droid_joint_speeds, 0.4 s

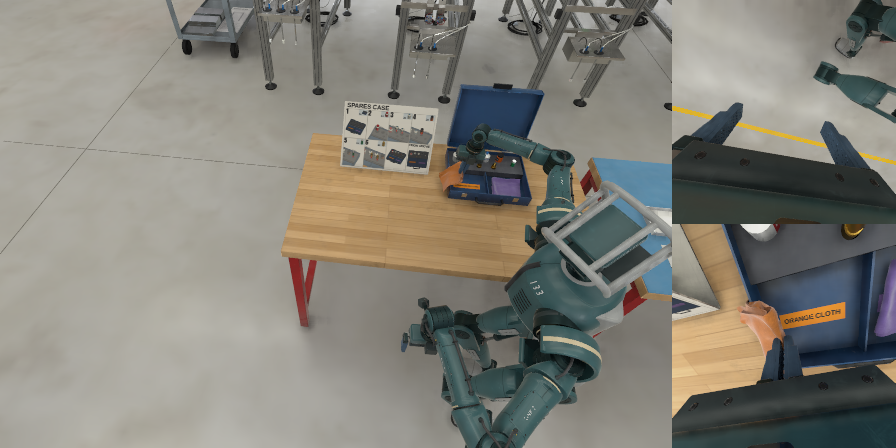R joints 89 97 -90 82 93 -84 65, 343 -628 98, 11 3 -99, -98 -18 -11, 3. L joints 100 64 -87 125 100 -97 -14, 361 247 167, 0 0 -100, -97 -26 0, 110. Torso joints 332. Base. Camera 475 711 1272, 20 -59 -79, -95 -32 0

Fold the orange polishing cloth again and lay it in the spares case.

[0.29, 0.12, -0.29, 0.10, -0.04, 0.07, -0.02, 0.97, -0.07, 0.00, 0.07, 0.00, -0.03, -0.02, 0.00, 0.00, 0.005, 0.000, 0.000, 0.000]
